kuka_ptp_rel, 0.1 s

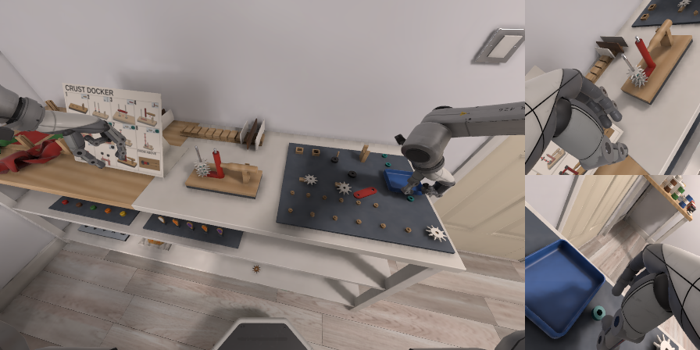R joints 100 81 -122 101 -106 80 -48, 522 -502 48, -1 0 -100, -1 -100 0, 17, tips 16 27 122, 18 74 123, 7 47 80, -11 43 72. L joints 117 107 -126 107 -55 44 145, 511 406 204, 0 0 -100, -78 62 0, 30, tips 15 -28 135, 26 -74 136, 7 -74 135, -11 -44 71. Torso joints 629. Base. Head 0 46. Camera 135 0 529, 70 0 -72, 0 -100 0

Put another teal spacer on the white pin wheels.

R: PTP_REL {A1 -0.52, A2 -0.31, A3 0.00, A4 -0.08, A5 -0.23, A6 -0.34, A7 0.44}
L: GRIP(29.8)
